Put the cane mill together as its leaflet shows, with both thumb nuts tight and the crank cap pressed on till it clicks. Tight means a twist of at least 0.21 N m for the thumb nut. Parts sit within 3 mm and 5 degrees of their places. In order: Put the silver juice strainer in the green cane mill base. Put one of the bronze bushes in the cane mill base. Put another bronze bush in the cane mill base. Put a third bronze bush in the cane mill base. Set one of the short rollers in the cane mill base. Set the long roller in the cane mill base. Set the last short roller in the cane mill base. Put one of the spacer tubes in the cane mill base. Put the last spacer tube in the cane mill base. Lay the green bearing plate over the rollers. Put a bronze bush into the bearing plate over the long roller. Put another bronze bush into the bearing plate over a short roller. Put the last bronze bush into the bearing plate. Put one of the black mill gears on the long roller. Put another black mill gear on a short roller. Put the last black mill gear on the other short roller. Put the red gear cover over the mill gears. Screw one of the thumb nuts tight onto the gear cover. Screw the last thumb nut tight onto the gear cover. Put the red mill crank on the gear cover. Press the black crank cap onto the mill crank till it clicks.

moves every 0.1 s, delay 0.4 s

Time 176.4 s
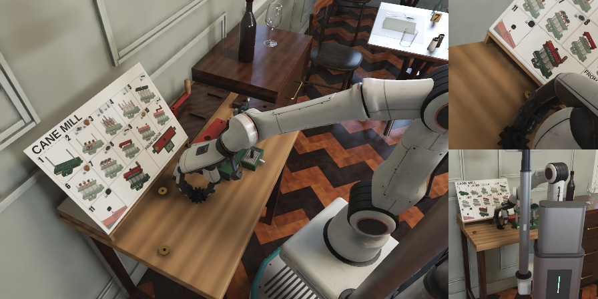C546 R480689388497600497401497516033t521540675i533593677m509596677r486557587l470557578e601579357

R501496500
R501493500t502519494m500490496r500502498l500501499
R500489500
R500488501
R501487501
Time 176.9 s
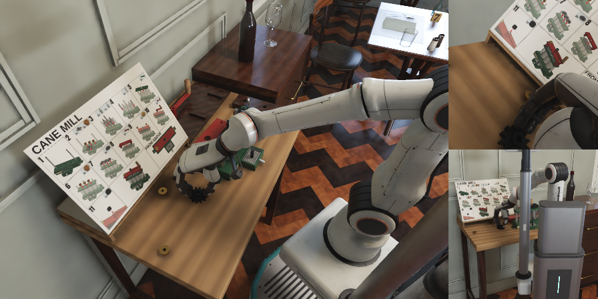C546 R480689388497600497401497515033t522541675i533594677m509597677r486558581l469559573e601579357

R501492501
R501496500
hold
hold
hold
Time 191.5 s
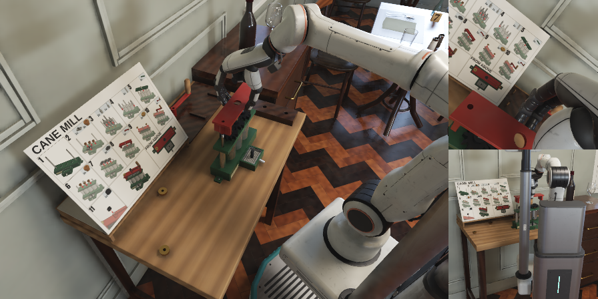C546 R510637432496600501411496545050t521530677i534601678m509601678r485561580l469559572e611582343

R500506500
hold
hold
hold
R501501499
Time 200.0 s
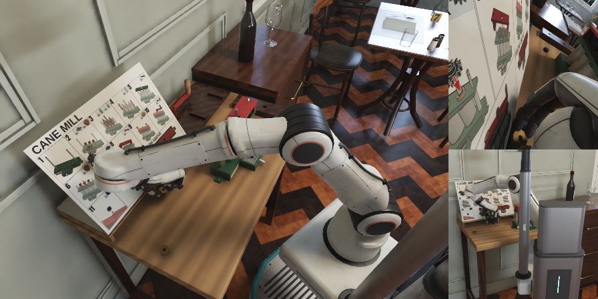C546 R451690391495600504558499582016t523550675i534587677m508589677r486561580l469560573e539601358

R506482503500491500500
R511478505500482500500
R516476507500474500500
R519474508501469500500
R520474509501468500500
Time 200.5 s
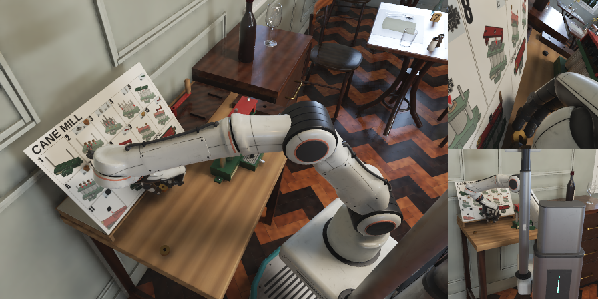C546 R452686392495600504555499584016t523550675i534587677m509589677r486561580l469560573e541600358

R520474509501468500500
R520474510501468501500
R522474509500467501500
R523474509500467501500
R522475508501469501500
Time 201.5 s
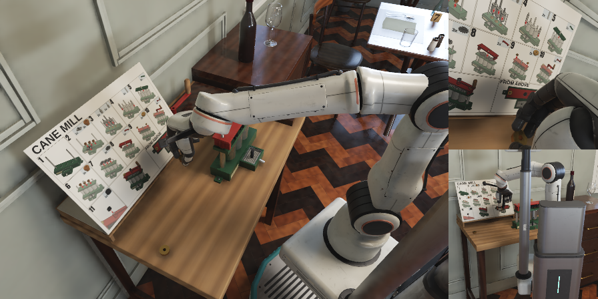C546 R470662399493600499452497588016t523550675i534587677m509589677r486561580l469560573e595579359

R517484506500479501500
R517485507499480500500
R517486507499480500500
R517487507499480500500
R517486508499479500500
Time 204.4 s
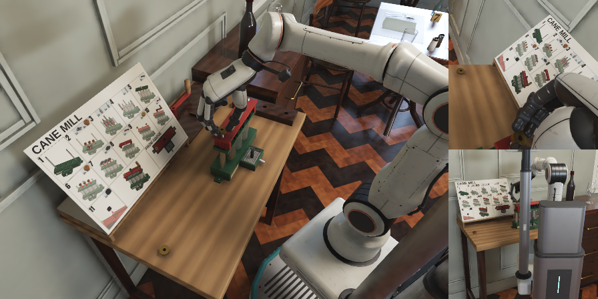C546 R500644411498600495403497478016t523550675i534586677m509588677r486561580l469560573e603580353

R501501499501529501500t502523492i498492497
R500502499501529501500
R500502499501527500500
R500502500501526500500
R500501500501521500500
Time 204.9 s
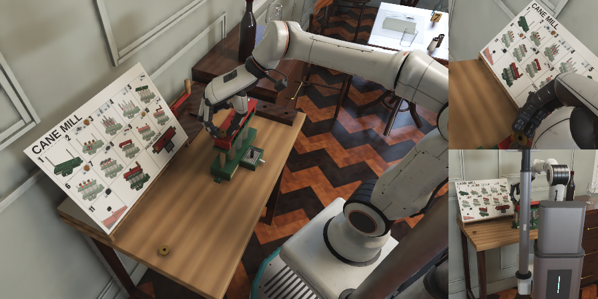C546 R500646410497600495400497502016t523549675i534586677m509588677r486561580l469560573e608580349

R500501500501511500500
hold
hold
Rt501520493i498493498m499489495
R500501501t500508497i499497499m500495498
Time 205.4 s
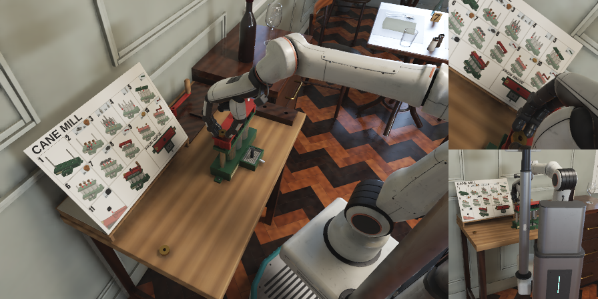C546 R500646410495600497411497545016t523549675i533586676m509588677r486561580l469560573e619583343

Rt500499500i500501500m500501500
R499501501500500499500t500499500
R495504504498500493500t500499500i500502500m500502500
R490508506495500486500t500499500i500503500m500502500
R485510508493499481500t500497500i500505500m500505500r500500501l500500501
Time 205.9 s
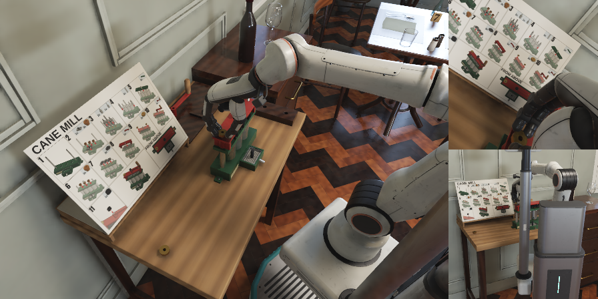C546 R500646410495600497411496546018t523548675i533586677m509588677r486561580l469560573e620583344

R485511508493499480500t499491500i501513501m500512501r500500504l500500504
R486514508493499482500t498486500i501522503m500521503r500497508l501497507
R487516507494499485500t498485499i501534504m500530504r500495507l502495506
R487515501496500490500t498489499i502540505r500497507l501497506
R488512496t499494498i502542505m500505500r500499506l501498504
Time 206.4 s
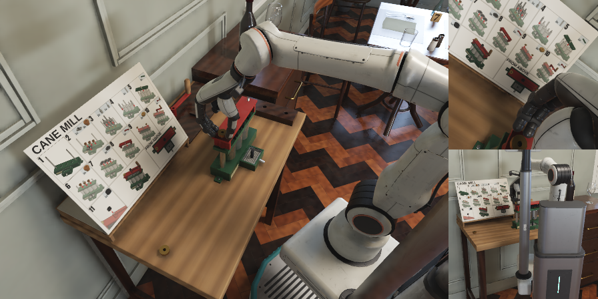C546 R497648412515598490412518545029t523535677i533585674m509588674r486561580l469560573e608580352

R488500495t500501499i501502500m500496500r500500503
R487498500t501505500i500490501m500494500r500500503l500500502
R487499506t500508500i500488501l500501502
R489499511t499511500i500494500
R494498515t497513500
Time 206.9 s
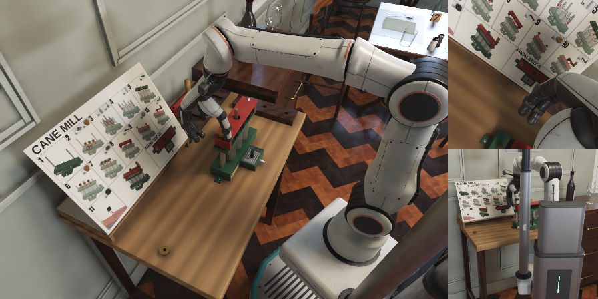C546 R491652412533593483417537543085t520513676i534623677m509615678r486557592l470555582e590580363

R501499518t494512500i500499500
R508500517t490509500
R513501516
R517502510t484501500
R519501502t488495501
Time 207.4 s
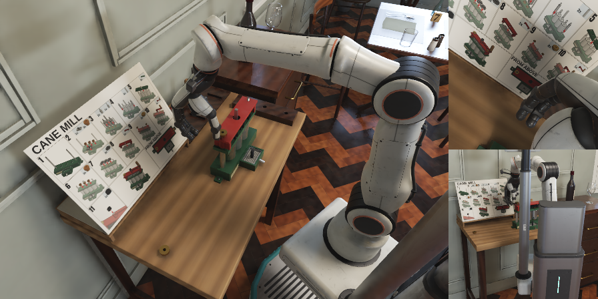C546 R485652415533593483418537543069t530520676i534611678m509610678r486557594l470556585e584581366

R518502495t490490501
R514501489t495489501
R508500486t501491501
R502499485t504494501
R495499486t507497501
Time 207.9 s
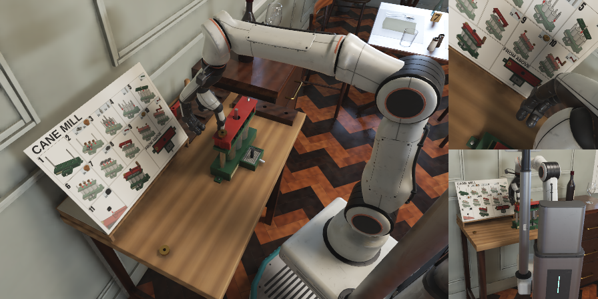C546 R491651420533593483418537543057t516532676i534610678m509610678r486557594l470556585e586580366

R490499489t508500500
R487499494t509503500
R485499500t508507500
R486499507t505510500
R489499512t502511500
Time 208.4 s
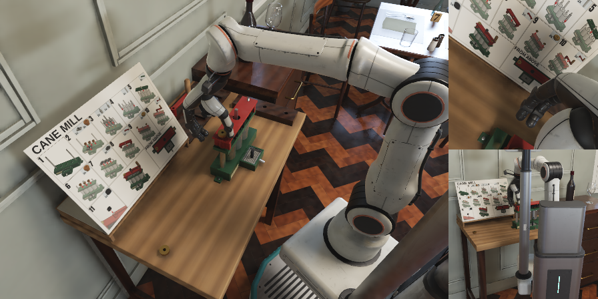C546 R492652413532593483417536543073t513516677i534610678m509610678r486557594l470556585e591580363

R495499515t499511499
R500499517t495509499
R507500517t491507499
R513501515
R517501509t488498500
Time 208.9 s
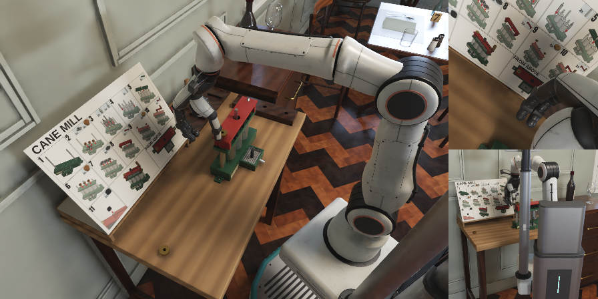C546 R485652414533593483417537543068t528521677i534610678m509610678r486557594l470556585e585581365

R518501502t489493500
R518502496t488487501
R515502490t493483502
R509501486t500485502
R503499484t503489501
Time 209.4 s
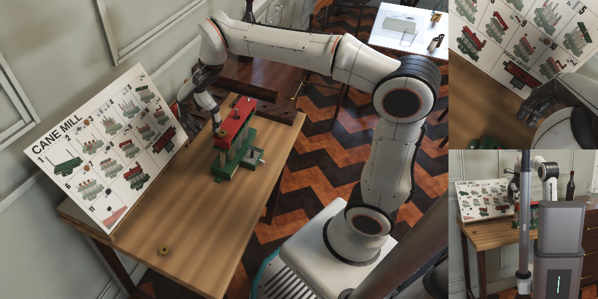C546 R489651419532593483418537543051t525538675i534610678m509610678r486557594l470556585e585581367

R496499485t506494501
R490499489t506499500
R487500495t507502500
R486499500t505505500
R487499506t504509500
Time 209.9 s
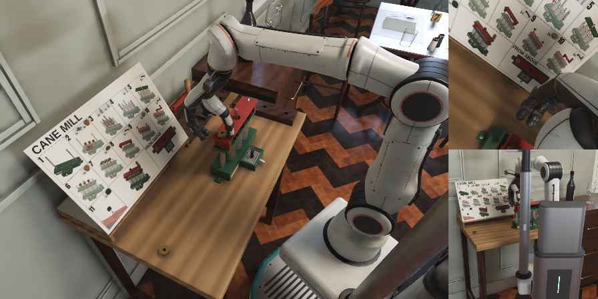C546 R493652414532593483417536543072t515517676i534610678m509610678r486557594l470556585e591580363

R490499510t501511500
R495499509t499512500
Rt495510499
Rt494507499
R502500502t493504499
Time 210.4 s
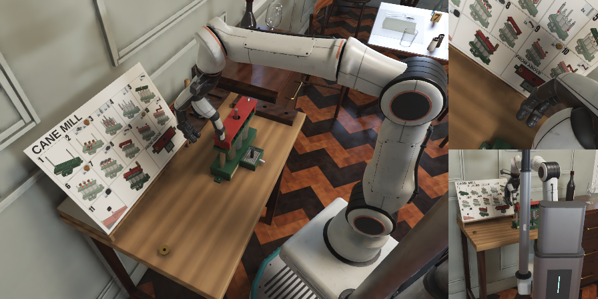C546 R486652412533593483417537543074t526515677i534610678m509610678r486557594l470556585e587580365

Rt493502500
Rt492501500
Rt492500500
R503499506t491499500
R503499513t491498500
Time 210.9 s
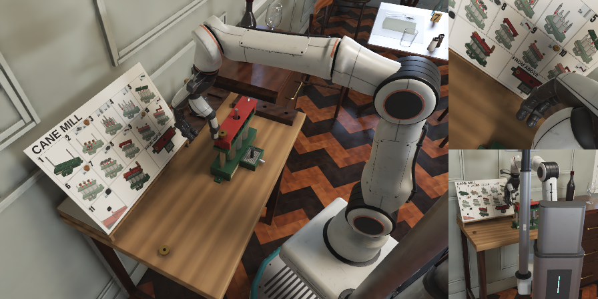C546 R485652414532593483418537543062t526526676i534610678m509610678r486557594l470556585e584581366

R507500517t489497500
R512501516t489494499
R517500509t493492500
R520501502t494489500
R517500495t500491500
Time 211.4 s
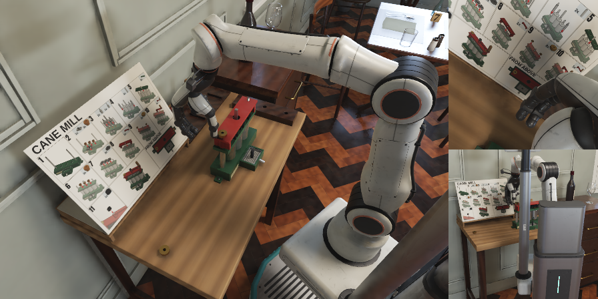C546 R485651416532593483418537543060t522529677i534610678m509610678r486557594l470556585e584581366

R513499490t503495500
R508499487t505497500
R502499485t506500501
R495499486t506501501
R490499489t506504501
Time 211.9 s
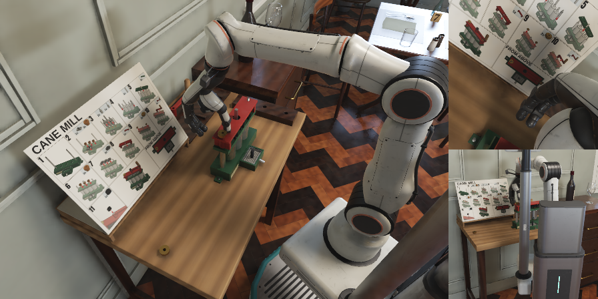C546 R493652418532593483417536543068t513521676i534610678m509610678r486557594l470556585e588580365

R486499495t505506500
R485499501t504508500
R486500507t502509500
R490500513t499510500
R496499517t497509499
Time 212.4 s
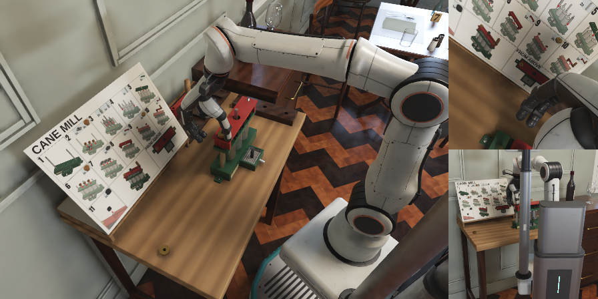C546 R491652411532593483417536543073t520516677i534610678m509610678r486557594l470556585e590580363

R503499518t495507499
R509500517t490505499
R515501514t487500500
R518501505t490495500
R519502499t489491500
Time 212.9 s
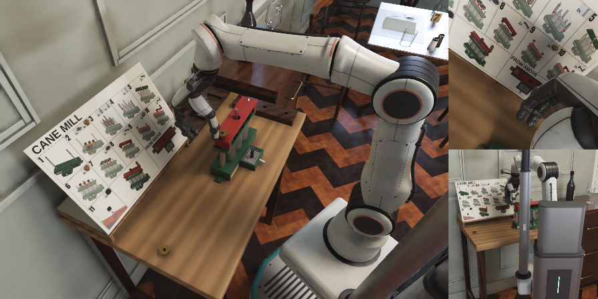C546 R485651415533593483418537543064t531525677i534610678m509610678r486557594l470556585e584581366

R517503493t491484501
R513501487t498485501
R506500484t502487501
R498499483t505491501
R491499487t506497501
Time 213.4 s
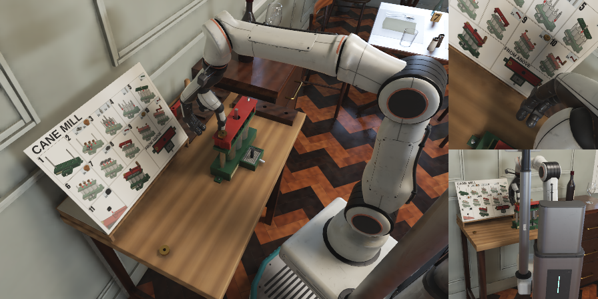C546 R492651419532593483417537543057t515532675i534610678m509610678r486557594l470556585e587580366

R487499492t507501501
R486500499t506504501
R486500505t504507501
R488500511t502510500
R493499516t499512500
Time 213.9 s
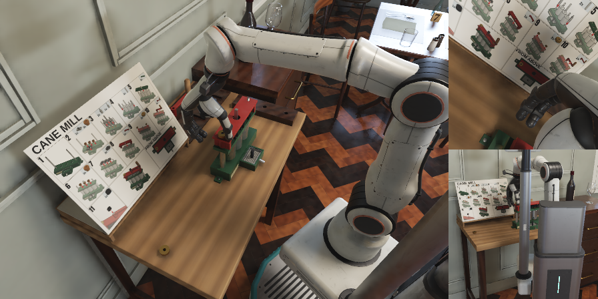C546 R492652412532593483417536543074t517515676i534610678m509610678r486557594l470556585e591580363

R501499518t496511499
R508499518t492509499
R514501516
R519503511t486499500
R520501501t489495500
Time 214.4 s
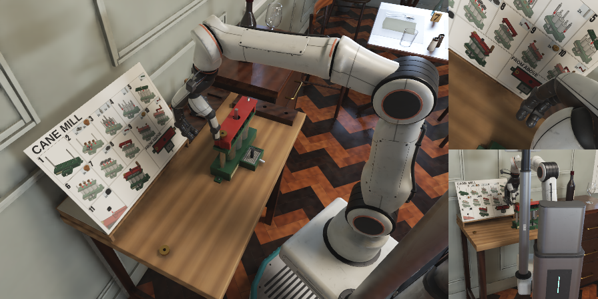C546 R485652415533593483418537543069t531520677i534610678m509610678r486557594l470556585e584581366

R520503495t487488501
R516502488t493484501
R509502483t500485501
R501499483t503491501
R493499485t506495501
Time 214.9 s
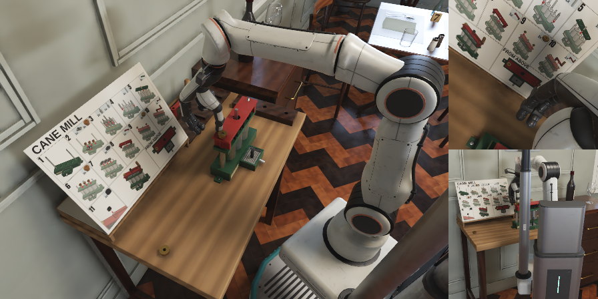C546 R491651420532593483418537543053t518535675i534610678m509610678r486557594l470556585e586580366

R488499490t507499501
R485500495t506503500
R485499503t505506500
R486499509t502508500
R491499515t500509500
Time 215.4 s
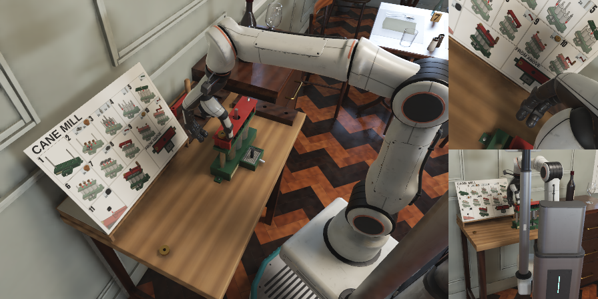C546 R492652412532593483417536543073t517516677i534610678m509610678r486557594l470556585e591580363

R498500518t497508499
R502500515t494506499
R503499510t490505499
Rt487503499
Rt485502499
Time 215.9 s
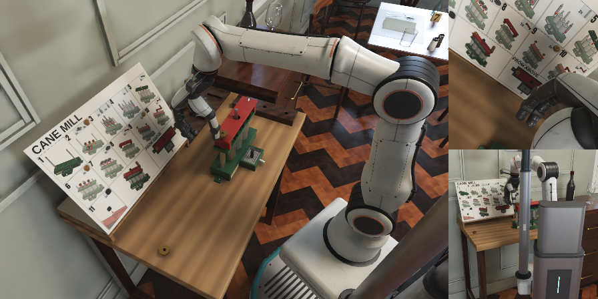C546 R485652414533593483418537543067t528521677i534610678m509610678r486557594l470556585e584581366

Rt483501499
Rt483500499
R504499503500499501500t500502501i500495500m500496500
R509496509502499503500t505506501i500490500m500490500
R517493511503496507500t506510501i500488500m500488500
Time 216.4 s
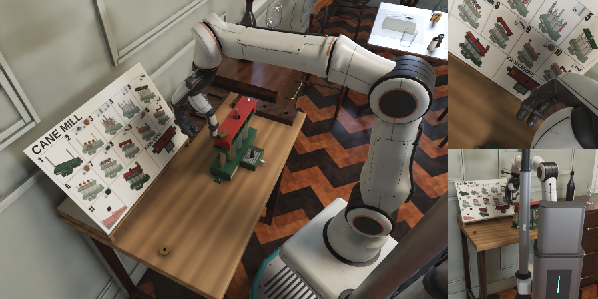C546 R484651416532593482418537544064t530525676i534610678m509610678r486557594l470556585e583581367

R526489505505488513500t503510500i500488500m500488500
R531487495506481517500t501503499i500497499m500498499
R529488485505476518500t501513497i499493498m500494498r500500497l500500497
R523491479503475517500t502523494i498489497m500490496r500500496l501500496
R516497477501477514500t500499501i500498501m500497501r500500501l500500501
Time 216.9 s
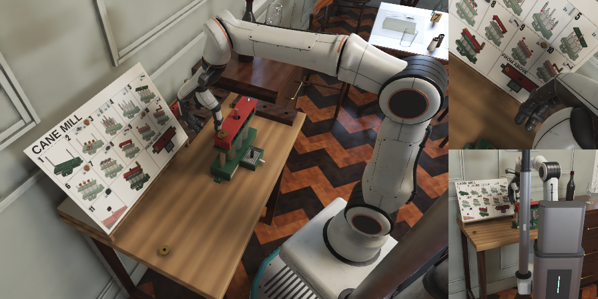C546 R489650421526596488413529540043t521535676i534599678m509600678r486557594l470556585e587580366

R510501480500482509500t500495502i501503501m500501501r500500502l500500502
R505504488499490504500t501502500i500498500m500498500r500501499l500500499
Rt500495502i500501501m500501501r500500501l500500501
R500501500i500501501
Rt499492502
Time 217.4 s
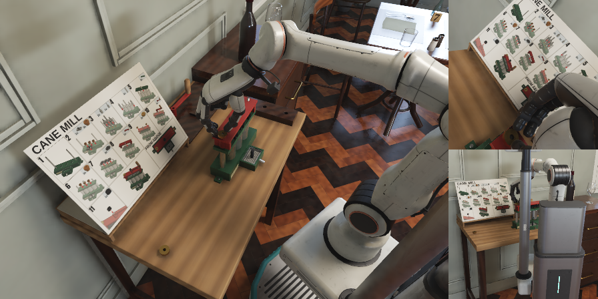C546 R500646412499600501400499500021t521549674i533590677m509591676r486557592l470556583e609581349

hold
R501501500t500496500
Rt500505500i500495500m500496500
Ri500494500m500495500
R501500500499501499500i500494500m500495500
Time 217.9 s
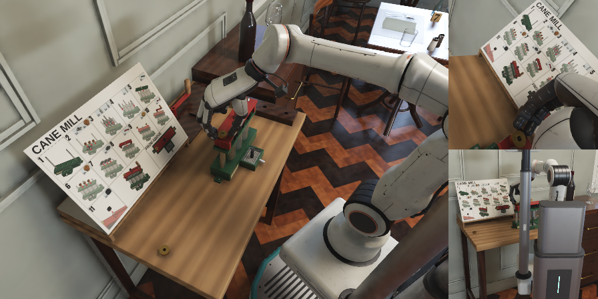C546 R500647411497600500400497494030t521541677i533593678m509593678r486557594l469556585e610581348

R501501500t500506500i500494500m500495500
Rt500505500i500499500m501500500
Rt500505500m500501500
Rt501509497i499493498m500495498r500500499l501500499
Rt502519494i498487496m499488496r500500496l501501496
Rt503528489i497481494m499483493
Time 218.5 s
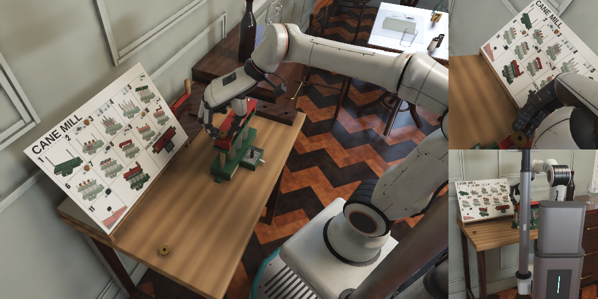C546 R500647410498600499400498495022t521545677i534588679m509588678r486557594l469556585e609581348

Ri497483494r500500496l501501496
Rt503529489i497483494r500500496l501501497
R501501500r500500496l501501497
R501501500500503501500r500501496l500501497
R501501500500512501500r499501496l500500497
R501501500500519500500r499501496l500500497
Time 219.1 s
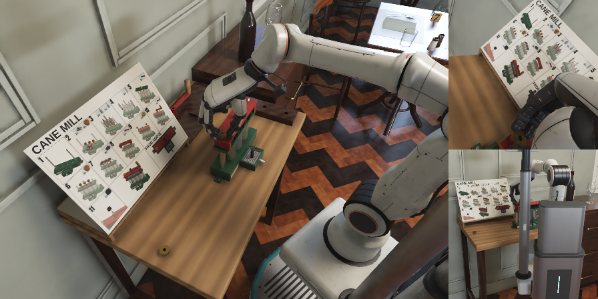C546 R500647410498600499400498495017t521548676i534586678m509587678r486557590l470557581e609581348

R501501500501522500500r499501496l500501497
R501501500501523500500
R501501500501523500500t507528490m499484493r500502498l500501498
R501501501501523500500
R501501501501523500500t511527491m499483493r500502498l500501498
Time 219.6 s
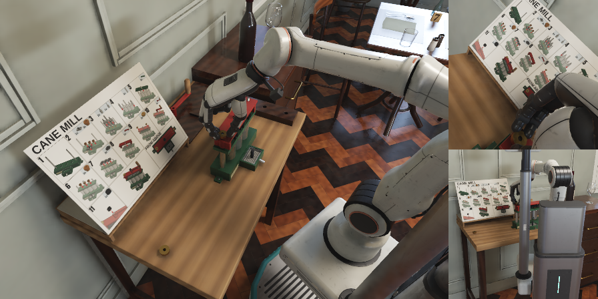C546 R500647410498600499400498507017t520548676i534585678m509587678r486558584l470558576e613582346

R500501501501523500500
R500501501501523500500
R501501501501523500500t513527490m500484493r499501499
R501501501501523500500
R501501501500523500500
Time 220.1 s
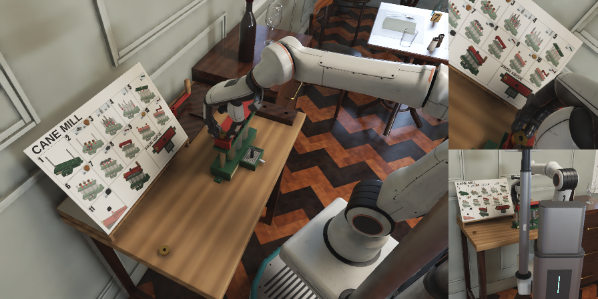C546 R500647410498600500414498551014t515550675i534584678m508587678r486560580l469559573e621583345

R500501501500523500500
R500501502501520499500t514527491l501499500
R501501502501511499500
Rt515528490
hold
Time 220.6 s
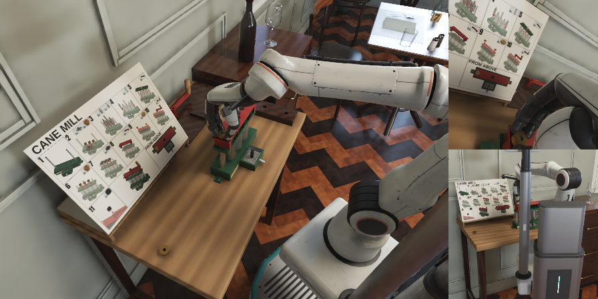C546 R499647410497600501442497582014t516550675i534583678m508587678r486561579l467560572e622583350

hold
Rt509517495i498491497m500490496l501500500
Rt501503499i500499499m500498499l501500500
Rt499499500i500501500m500501500l500501500
R502501501500499500500t499499500i500502500m500501500l501500500
R502500501500487500500t500499500i499502500m500502500l501500500
R502499501499475499500t500498500i499502500m500502500
R502499501499471500500t501494500i499507500m500506500r500498504l502498503
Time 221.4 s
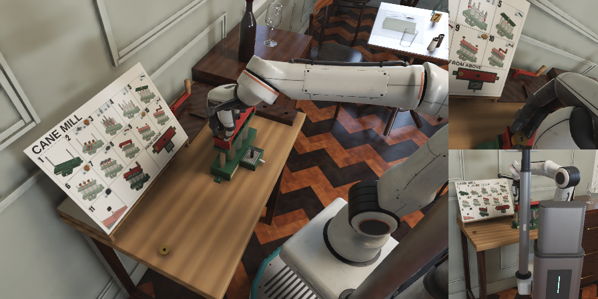C546 R499647410497600502457497590016t518548676i535583678m509587678r486561579l466559572e619582353

R502499501500472501500t502493500i499507500m500506500r501496508l503497507
R502499501500474501500t503495501r500498507l503499506
R502498501500475501500i500502501m501500500r500499508l503500507
R501499502500475502500m500498500r500499507l502499506
R501499502500475502500t501501500i500499500r500499506
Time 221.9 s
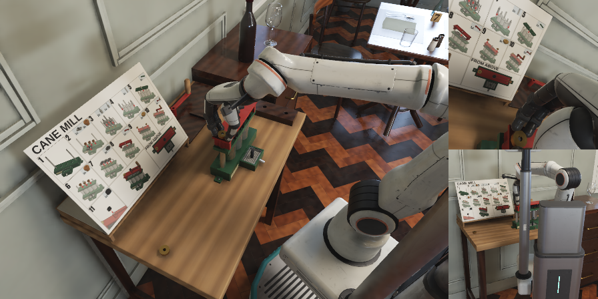C546 R500647410499600501433499574023t518545676i534588678m509591678r485561579l465559573e621583349

R501499502499475501500r500500504
R501499501499474501500
R500500502500473501500r500500501
R500500502500477501500
R500500501499488501500l501500501
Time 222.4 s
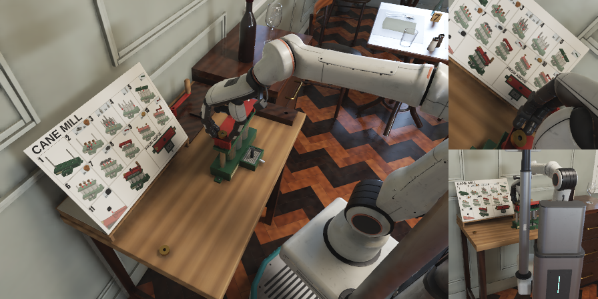C546 R500647410498600501406498534032t521540677i534593679m509593678r486557592l469556584e618583344

hold
R500500500
hold
Rt500504500i500495500m500495500
R500500500500499500500t500505500
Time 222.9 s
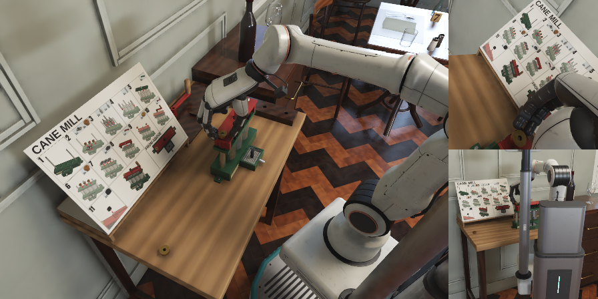C546 R500647411497600501400497496031t521541677i533592678m509593678r486557594l469555584e610581347

R500501501t500505500i500495500m500495500
Rt500505500i500495500m500495500
Rt500505500i500498500m500500499
Rt500505500i500500499
Rt500502499i500498499m500498499
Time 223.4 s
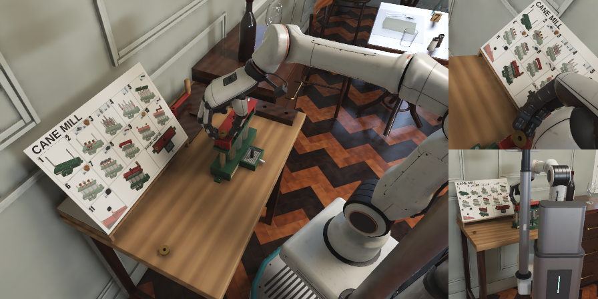C546 R500647410498600500400498494025t522543677i533589678m509589678r486557594l470555585e610581348

Rt500510497i499493498m500493498r500501498l501500498
Rt501521493i498487497m500488496r500500496l501501496
Rt503531489i497483495m499484494r500500496l502501496
Rr500500496l502501496
Rr500500496l501501497
R501502500500504500500m500487495r499500496l501501497
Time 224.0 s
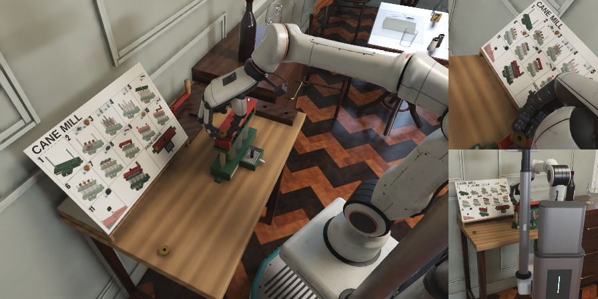C546 R500647411498600500400498494019t522546677i534586678m509587678r486557593l469556584e609581348

R501502500500513500500r499500496l501501497
R501502500500521500500r499501496l501501497
R501502500500524500500
R501502500501524500500m499487494r500501496l501501497
R501502500501524500500
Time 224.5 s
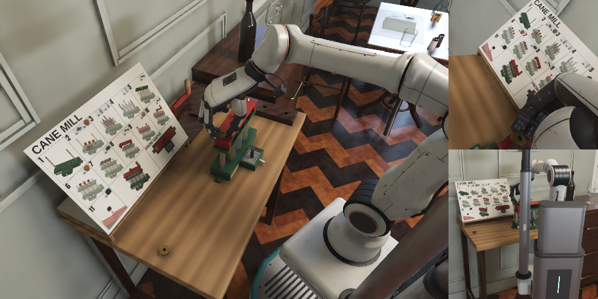C546 R500647411498600500400498499016t521548676i534585678m508585678r486557587l468557578e610581348

R501501501501524500500t511528490m499486494r500501497l501501497
R501501502501525500500
R501501502501525500500t514527490m500485493r499502499l501501498
R501501502501525500500
R501501502501521500500t515527490m500484493r499502499
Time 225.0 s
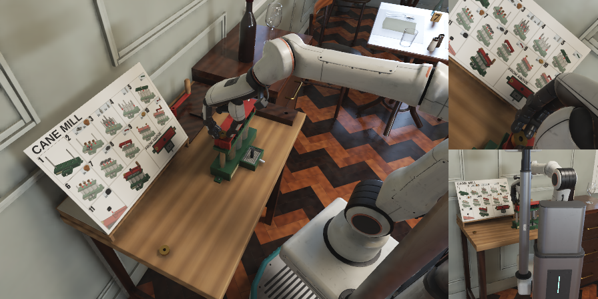C546 R500647410498600500409498542014t514550675i534583678m508587678r486557581l468559574e619583344

R501501502501512500500
Rt517528490i496487495m499484493r499502499
R501501502500501499500
hold
Rt519528490
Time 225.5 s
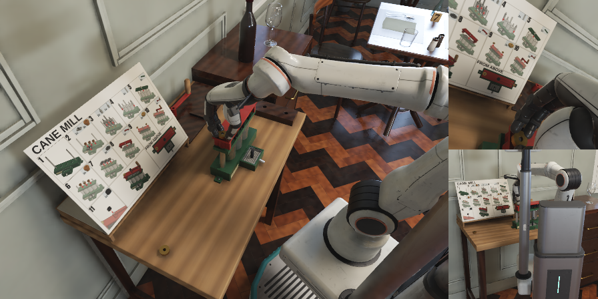C546 R499647410496600501433497574014t514549675i535583678m509587678r486559580l467560572e623583348

Rt512517495i498492497m499490496l501500500
Rt502503499i500499499m500498499r500499500l501500500
Rt499499500i500501500m500501500l501500500
Rt499499500i500502500m500501500l501500500
Rt500498500i499502500m500502500
Rt501498500i499502500m500502500
R501498502t503492500i500508500m500507500r500499504l502499503
R501492501t506487501i500513500m500508500r500498508l502499506
